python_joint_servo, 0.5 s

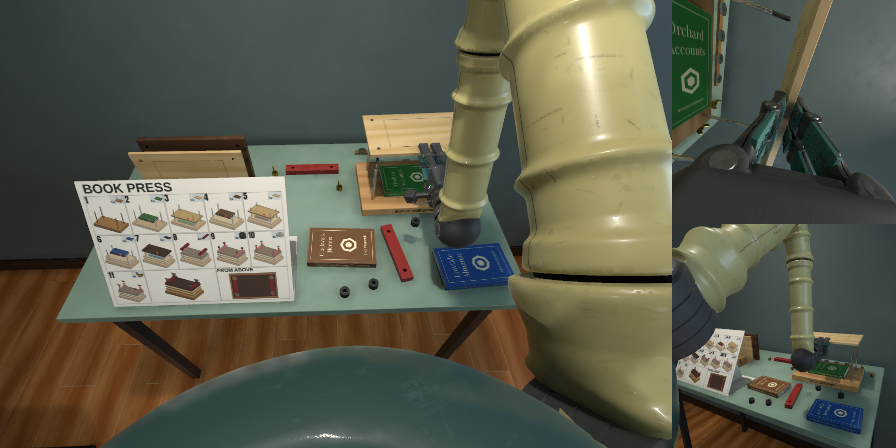R joints 124 10 -14 135 -5 101 -85, 674 -396 209, 98 -19 0, 0 0 100, 9. Torso joints 680. Head -14 52. Camera 123 -19 722, 60 -15 -78, -25 -97 0
arm.servo_j([2.168, 0.167, -0.244, 2.349, -0.088, 1.767, -1.481])
arm.gripper.move(0.009)
torso.move(0.680)
head.move(-0.251, 0.902)

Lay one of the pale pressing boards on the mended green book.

arm.servo_j([2.132, 0.183, -0.225, 2.334, -0.080, 1.819, -1.492])
arm.gripper.move(0.000)
